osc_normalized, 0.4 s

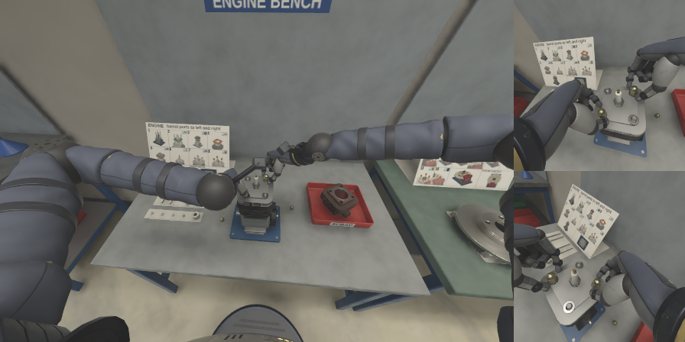R 534 7 262, -20 35 -91, 86 51 0, 13, tips 15 27 125, 15 66 125, 7 43 75, -10 40 66, -21 40 59. L 466 76 264, 21 -35 -91, -86 -51 0, 14, tips 15 -27 125, 15 -67 125, 6 -44 74, -10 -40 66, -21 -39 60. Base. Head 5 46. Camera 130 8 703, 70 6 -72, 8 -100 0

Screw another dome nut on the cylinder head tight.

[0.007, -0.006, -0.001, 0.000, 0.000, 0.000, 0.73, 0.000, 0.000, 0.000, 0.000, 0.000, 0.000, 0.000, 0.000, 0.000, 0.000, 0.000, 0.000, 0.000, 0.000, 0.000, 0.000, 0.000, 0.000, 0.000, 0.000, 0.000, 0.72, 0.000, 0.000, 0.000, 0.000, 0.000, 0.000, 0.000, 0.000, 0.000, 0.000, 0.000, 0.000, 0.000, 0.000, 0.000, 0.001, 0.000, -0.001, 0.000, 0.000]
